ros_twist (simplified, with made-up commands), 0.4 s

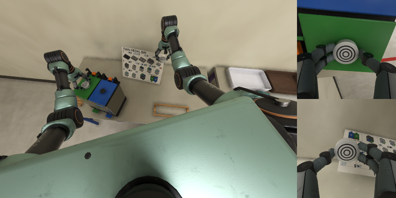R 643 -281 361, 0 0 -100, 26 97 0, 43, tips 0 -30 145, 12 30 146, -12 29 145. L 608 312 312, 0 0 -100, -82 57 0, 43, tips 0 30 145, 12 -29 146, -12 -30 146. Base. Camera 113 -17 909, 40 -11 -91, -27 -96 0

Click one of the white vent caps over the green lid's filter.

right_twist: {linear: {x: -0.001, y: 0.000, z: -0.017}, angular: {x: 0.00, y: 0.00, z: 0.00}}
right_gripper: {position: 0.028}
right_thumb: {thumb_x: 0.000, thumb_y: 0.000, thumb_z: 0.000}
right_index: {index_x: 0.000, index_y: 0.000, index_z: 0.000}
right_middle: {middle_x: 0.000, middle_y: 0.000, middle_z: 0.000}
left_twist: {linear: {x: -0.002, y: -0.002, z: -0.016}, angular: {x: 0.00, y: 0.00, z: 0.00}}
left_gripper: {position: 0.028}
left_thumb: {thumb_x: 0.000, thumb_y: 0.000, thumb_z: 0.000}
left_index: {index_x: 0.000, index_y: 0.000, index_z: 0.000}
left_middle: {middle_x: 0.000, middle_y: 0.000, middle_z: 0.000}
cmd_vel: {linear: {x: 0.000, y: 0.000}, angular: {z: 0.000}}
